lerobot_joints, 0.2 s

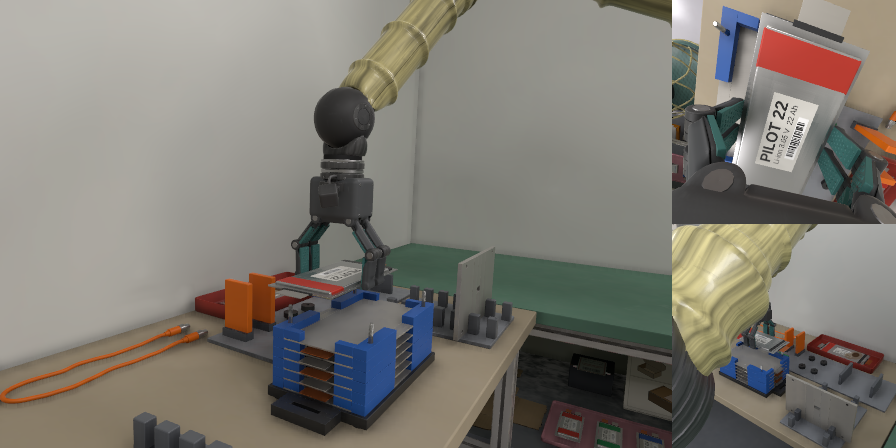R joints 117 10 35 94 -56 -44 -19, 768 -26 967, 0 0 -100, 96 -27 0, 100. Torso joints 773. Base. Camera 596 612 1130, 27 -96 -13, -96 -27 3
{"j1.pos": 117.1, "j2.pos": 10.4, "j3.pos": 34.7, "j4.pos": 94.4, "j5.pos": -55.6, "j6.pos": -44.1, "j7.pos": -19.1, "grip.pos": 89, "t1.pos": 773.5, "forward.pos": 0.0, "left.pos": 0.0, "turn_left.pos": 0.0}

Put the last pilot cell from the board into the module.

{"j1.pos": 117.6, "j2.pos": 10.3, "j3.pos": 34.5, "j4.pos": 96.2, "j5.pos": -55.4, "j6.pos": -43.3, "j7.pos": -18.2, "grip.pos": 82, "t1.pos": 773.6, "forward.pos": 0.0, "left.pos": 0.0, "turn_left.pos": 0.0}
